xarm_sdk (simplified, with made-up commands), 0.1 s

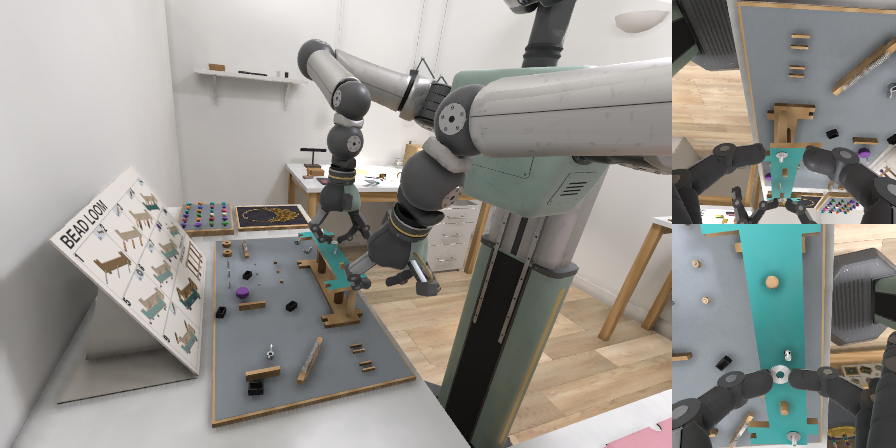R 399 -138 139, 0 0 -100, -99 12 0, 11, tips 0 -18 129, 23 91 139, 0 11 131, -23 83 143. L 423 77 158, -6 -40 -91, 99 -15 0, 28, tips 0 24 129, 23 -102 129, 0 -22 131, -23 -102 129. Camera 720 466 456, -43 -82 -37, -90 43 9
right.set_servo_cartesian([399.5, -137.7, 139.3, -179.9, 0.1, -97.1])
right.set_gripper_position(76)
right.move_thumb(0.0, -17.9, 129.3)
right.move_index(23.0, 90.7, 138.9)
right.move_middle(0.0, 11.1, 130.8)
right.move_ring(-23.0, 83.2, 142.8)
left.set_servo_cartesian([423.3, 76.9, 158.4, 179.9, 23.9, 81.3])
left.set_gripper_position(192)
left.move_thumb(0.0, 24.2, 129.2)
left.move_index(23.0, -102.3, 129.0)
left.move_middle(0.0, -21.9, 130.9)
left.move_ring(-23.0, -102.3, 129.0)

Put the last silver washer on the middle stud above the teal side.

right.set_servo_cartesian([393.6, -138.4, 132.6, -180.1, 0.1, -97.0])
right.set_gripper_position(0)
right.move_thumb(0.0, -13.8, 127.3)
right.move_index(23.0, 92.3, 137.9)
right.move_middle(0.0, 5.6, 127.7)
right.move_ring(-23.0, 83.1, 142.8)
left.set_servo_cartesian([423.4, 77.1, 158.1, 179.9, 24.0, 81.3])
left.set_gripper_position(189)
left.move_thumb(0.0, 24.3, 129.3)
left.move_index(23.0, -101.8, 129.5)
left.move_middle(0.0, -21.5, 130.8)
left.move_ring(-23.0, -101.8, 129.5)
